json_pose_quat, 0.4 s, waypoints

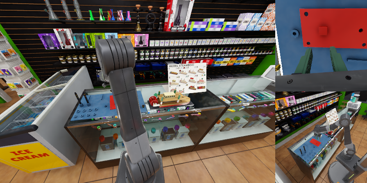R 498 207 79, 0 -1 -100, 92 39 0, 35. Head 4 36. Camera -82 7 579, 81 6 -59, 7 -100 0
{"arm": {"position": [0.498, 0.207, 0.079], "rotation": [0.003, 0.553, 0.833, -0.004], "gripper": 0.035}, "head": [0.069, 0.628]}

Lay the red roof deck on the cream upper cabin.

{"arm": {"position": [0.499, 0.243, 0.059], "rotation": [-0.001, 0.588, 0.809, -0.001]}, "head": [0.071, 0.628]}
